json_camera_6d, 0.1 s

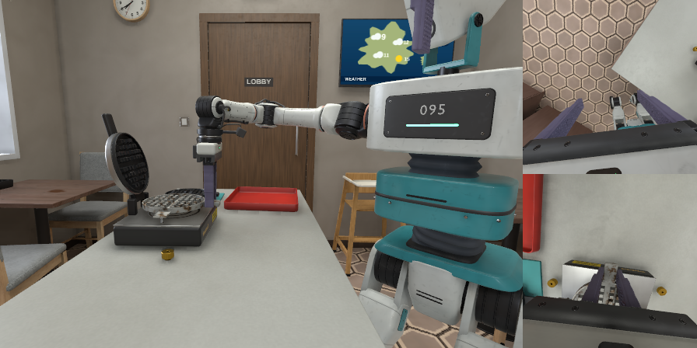R -143 77 814, -2 99 16, -1 16 -99, 30. L 222 -138 264, -1 99 15, -67 -12 73, 128. Base. Camera 290, 1 -99 -15
{"right": {"position": [-0.143, 0.077, 0.814], "rotation": [1.000, 0.021, -0.003, -0.006, 0.158, -0.987], "gripper": 0.030}, "left": {"position": [0.222, -0.138, 0.264], "rotation": [-0.740, 0.096, -0.665, -0.672, -0.118, 0.731], "gripper": 0.128}, "base": [0.000, 0.000, 0.000]}

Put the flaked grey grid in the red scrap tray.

{"right": {"position": [-0.143, 0.073, 0.813], "rotation": [0.999, 0.032, -0.001, -0.006, 0.158, -0.987], "gripper": 0.000}, "left": {"position": [0.223, -0.138, 0.264], "rotation": [-0.740, 0.096, -0.666, -0.672, -0.118, 0.731], "gripper": 0.128}, "base": [0.000, 0.000, 0.000]}
